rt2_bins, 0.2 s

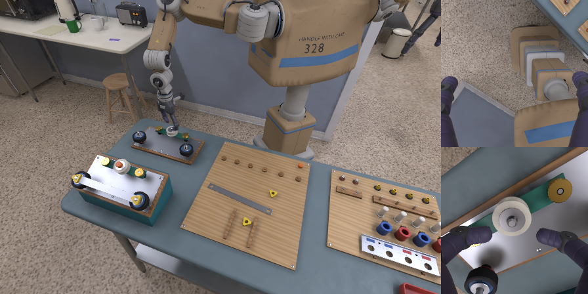R -84 -586 963, 0 0 -100, 97 26 0, 45, tips 0 -31 130, 0 30 131. L 281 200 1341, 0 0 -100, 0 -100 0, 126, tips 0 75 146, 0 -74 147. Base. Camera 753 -684 1653, -65 26 -71, 37 93 0

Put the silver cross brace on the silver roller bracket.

0 132 129 131 128 128 128 179 128 130 128 128 123 128 128 128 128 128 128 128 0 128 128 128 128 128 128 128 128 128
